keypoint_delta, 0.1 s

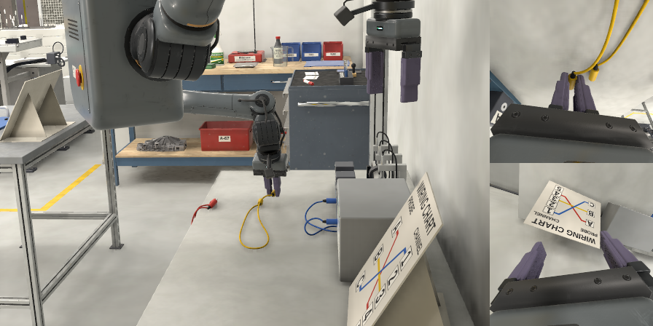R 246 190 1157, 0 100 0, -37 0 93, 94. L 64 595 1893, 9 93 36, -97 0 24, 14. Base. Camera 643, -1 26 97, 100 3 0

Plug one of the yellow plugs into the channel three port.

R500500500 L497492489525500496497500498 B500500500
